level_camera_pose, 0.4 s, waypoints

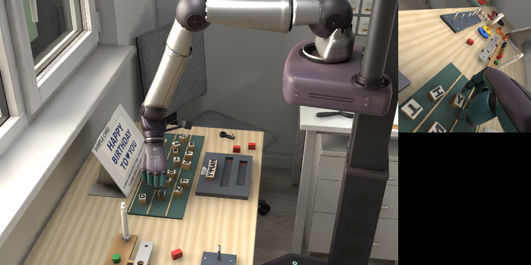R -116 946 1258, 0 100 0, 7 0 -100, 19, tips 15 23 124, 15 70 126, 6 44 74, -10 41 66, -21 39 59. Base. Camera 986, 0 51 86, 100 0 0
R471737565500600500507500400019t500500500i500500500m500500500r500500500l500500500 B500500500

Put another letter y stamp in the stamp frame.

R471740564500600500507500400018
